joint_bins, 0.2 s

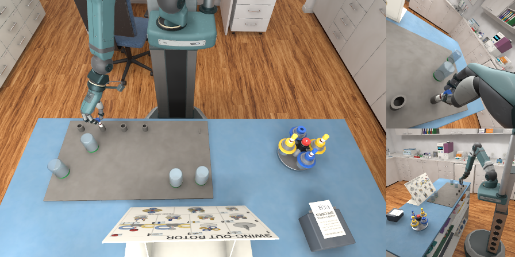R joints 38 39 122 -18 0, 469 -297 88, 0 0 -100, 79 -61 0, 9, tips 15 32 125, 22 57 126, 4 56 126. Torso joints 748. Base. Camera 1039 51 862, -56 5 -83, 2 100 4

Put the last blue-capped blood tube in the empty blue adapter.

128 128 128 128 128 0 128 130 127 127 128 127 128 129 127 128 128 128 128
